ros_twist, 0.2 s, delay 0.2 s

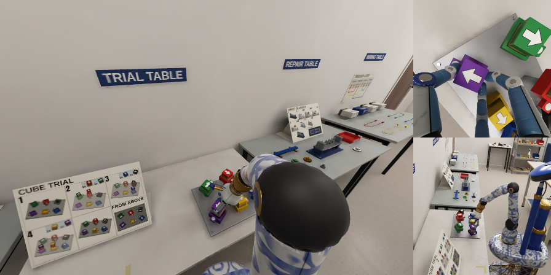R 411 -30 82, 29 27 -92, 65 -76 -2, 36, tips 0 -51 147, 12 6 146, -11 6 146. Base. Camera 28 130 678, 84 -20 -50, -23 -97 0

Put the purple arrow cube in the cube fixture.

twist: {linear: {x: -0.002, y: 0.005, z: -0.030}, angular: {x: 0.00, y: 0.00, z: 0.00}}
gripper: {position: 0.021}
thumb: {thumb_x: 0.000, thumb_y: 0.000, thumb_z: 0.000}
index: {index_x: 0.000, index_y: 0.000, index_z: 0.000}
middle: {middle_x: 0.000, middle_y: 0.000, middle_z: 0.000}
cmd_vel: {linear: {x: 0.000, y: 0.000}, angular: {z: 0.00}}
